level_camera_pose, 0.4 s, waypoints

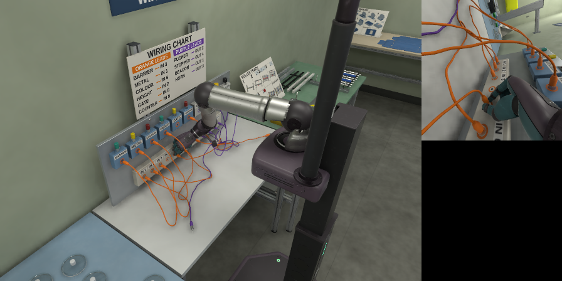R -178 969 1262, -55 79 26, -57 -12 -81, 1, tips 23 36 125, 16 58 126, 6 45 62, -10 43 56, -22 42 51. Base. Camera 1055, 0 58 82, 100 0 0
R456742565445579526443488419001t500500500i500500500m500500500r500500500l500500500 B500500500

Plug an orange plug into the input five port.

R454743566445579527442488419014t496490499i498511499m500499503r500498504l501498502
